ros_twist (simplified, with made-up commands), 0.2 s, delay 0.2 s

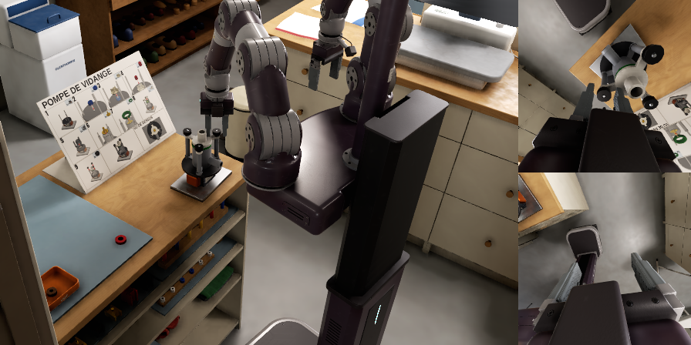R 278 -307 310, 0 0 -100, 0 -100 0, 94. L 443 -21 172, 0 0 -100, 68 73 -1, 38. Base. Camera -576 998 1159, 50 -61 -62, -74 -67 6

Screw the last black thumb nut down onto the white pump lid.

right_twist: {linear: {x: 0.000, y: 0.000, z: 0.000}, angular: {x: 0.00, y: 0.00, z: 0.00}}
right_gripper: {position: 0.094}
left_twist: {linear: {x: 0.000, y: 0.000, z: 0.000}, angular: {x: 0.00, y: 0.00, z: 0.00}}
left_gripper: {position: 0.000}
cmd_vel: {linear: {x: 0.000, y: 0.000}, angular: {z: 0.00}}
